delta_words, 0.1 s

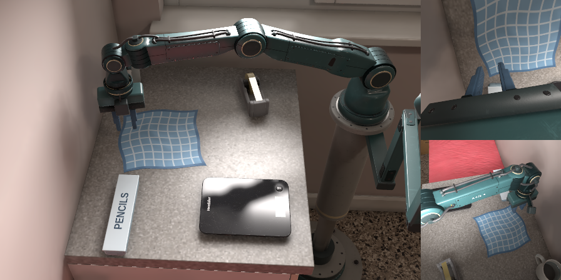R -222 948 910, 1 100 0, 99 -1 16, 30. Camera 1909, 0 74 67, 100 0 0

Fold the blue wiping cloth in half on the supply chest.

R left 10 down 6 away 5 cw 3 tipleft 1
